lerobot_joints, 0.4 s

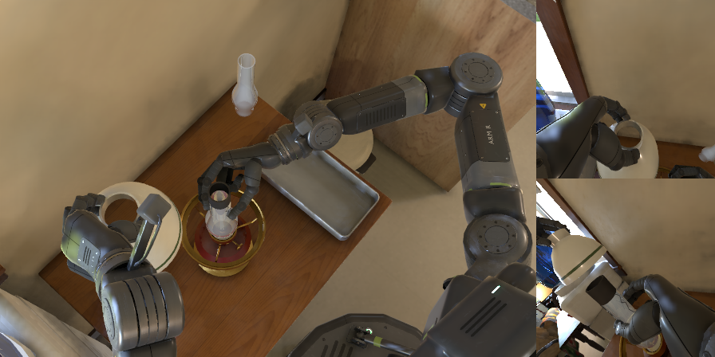R joints 75 72 -68 118 115 -17 46, 499 -136 973, -4 96 -28, 100 4 0, 30, tips 15 25 124, 23 69 125, 7 70 125, -10 40 61, -21 39 55. L joints 107 16 -49 81 64 -90 76, 592 -13 1167, 7 -59 -80, -99 -11 0, 48, tips 15 -14 124, 23 -77 125, 6 -77 125, -11 -42 56, -22 -42 51. Torso joints 180. Camera 351 158 1933, 9 -36 -93, -92 -39 6
{"right_j1.pos": 74.9, "right_j2.pos": 71.6, "right_j3.pos": -68.4, "right_j4.pos": 117.8, "right_j5.pos": 115.1, "right_j6.pos": -17.3, "right_j7.pos": 46.3, "right_grip.pos": 31, "right_thumb_x.pos": 14.8, "right_thumb_y.pos": 25.2, "right_thumb_z.pos": 123.9, "right_index_x.pos": 23.3, "right_index_y.pos": 69.1, "right_index_z.pos": 125.0, "right_middle_x.pos": 6.6, "right_middle_y.pos": 70.4, "right_middle_z.pos": 124.7, "right_ring_x.pos": -9.6, "right_ring_y.pos": 39.6, "right_ring_z.pos": 61.0, "right_little_x.pos": -20.6, "right_little_y.pos": 39.2, "right_little_z.pos": 54.9, "left_j1.pos": 107.1, "left_j2.pos": 16.2, "left_j3.pos": -48.7, "left_j4.pos": 81.2, "left_j5.pos": 64.3, "left_j6.pos": -89.6, "left_j7.pos": 76.3, "left_grip.pos": 50, "left_thumb_x.pos": 14.8, "left_thumb_y.pos": -13.9, "left_thumb_z.pos": 124.1, "left_index_x.pos": 23.2, "left_index_y.pos": -76.9, "left_index_z.pos": 125.3, "left_middle_x.pos": 6.1, "left_middle_y.pos": -77.4, "left_middle_z.pos": 125.2, "left_ring_x.pos": -10.5, "left_ring_y.pos": -42.2, "left_ring_z.pos": 56.0, "left_little_x.pos": -22.0, "left_little_y.pos": -42.1, "left_little_z.pos": 51.1, "t1.pos": 180.1}

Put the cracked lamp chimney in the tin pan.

{"right_j1.pos": 79.3, "right_j2.pos": 72.0, "right_j3.pos": -71.5, "right_j4.pos": 118.1, "right_j5.pos": 115.4, "right_j6.pos": -17.4, "right_j7.pos": 47.8, "right_grip.pos": 16, "right_thumb_x.pos": 15.8, "right_thumb_y.pos": 40.6, "right_thumb_z.pos": 120.0, "right_index_x.pos": 22.4, "right_index_y.pos": 60.6, "right_index_z.pos": 123.2, "right_middle_x.pos": 6.3, "right_middle_y.pos": 61.9, "right_middle_z.pos": 122.0, "right_ring_x.pos": -9.6, "right_ring_y.pos": 39.6, "right_ring_z.pos": 58.0, "right_little_x.pos": -21.0, "right_little_y.pos": 40.2, "right_little_z.pos": 51.7, "left_j1.pos": 107.2, "left_j2.pos": 16.2, "left_j3.pos": -48.6, "left_j4.pos": 81.2, "left_j5.pos": 64.3, "left_j6.pos": -89.6, "left_j7.pos": 76.3, "left_grip.pos": 35, "left_thumb_x.pos": 16.2, "left_thumb_y.pos": -31.6, "left_thumb_z.pos": 121.3, "left_index_x.pos": 22.6, "left_index_y.pos": -68.6, "left_index_z.pos": 124.2, "left_middle_x.pos": 5.6, "left_middle_y.pos": -68.0, "left_middle_z.pos": 122.9, "left_ring_x.pos": -10.7, "left_ring_y.pos": -42.5, "left_ring_z.pos": 55.7, "left_little_x.pos": -21.5, "left_little_y.pos": -41.7, "left_little_z.pos": 51.4, "t1.pos": 180.1}
